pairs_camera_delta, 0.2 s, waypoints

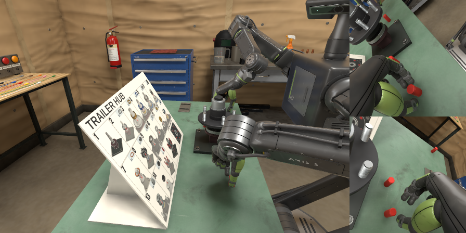R 214 -35 857, 4 90 44, -91 -14 38, 26, tips 15 26 124, 24 67 126, 6 67 125, -10 41 66, -22 40 59. L 157 169 549, 3 91 42, -15 42 -89, 26, tips 15 -26 124, 23 -67 125, 6 -67 125, -10 -40 66, -21 -39 60. Base. Camera 423, -2 -90 -43

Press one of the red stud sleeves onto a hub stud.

R: position x=+0 y=+3 z=+1 rotation rx=+0.2 ry=+0.0 rz=+0.0 grip=-1 thumb thumb_x=+0 thumb_y=+1 thumb_z=+0 index index_x=+0 index_y=+0 index_z=+0 middle middle_x=+0 middle_y=+1 middle_z=+0 ring ring_x=+0 ring_y=-1 ring_z=+1 little little_x=+1 little_y=-1 little_z=+1 | L: position x=+0 y=+1 z=-1 rotation rx=+0.5 ry=-0.1 rz=+0.3 grip=+1 thumb thumb_x=+0 thumb_y=+1 thumb_z=-1 index index_x=+0 index_y=+0 index_z=+0 middle middle_x=+0 middle_y=+0 middle_z=+0 little little_x=+0 little_y=+0 little_z=+0 | base forward=+0 left=+0 turn_left=+0.0
